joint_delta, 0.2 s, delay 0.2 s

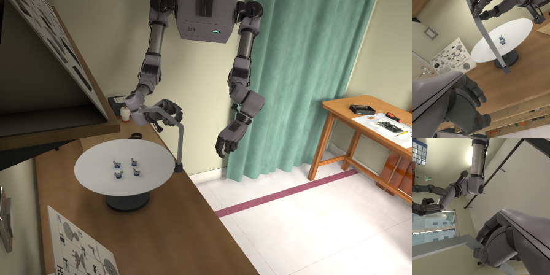R joints 24 3 69 123 -56 -156, 661 -60 327, 91 42 1, -30 63 72, 8, tips 14 35 124, 21 58 124, 5 57 124, -12 43 56, -28 40 51. L joints 37 -7 67 19 -77 -43, 648 139 204, 0 0 -100, -70 72 0, 23, tips 15 -28 124, 22 -66 125, 5 -65 125, -11 -40 66, -27 -38 60. Torso joints 630. Base. Camera 1672 52 857, -87 1 -50, -4 100 9

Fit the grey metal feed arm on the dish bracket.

R502501484508492486492t506535482i499482492m500481489r500500500l500500500 L500500500500500500501t500500500i500500500m500500500r500500500l500500500
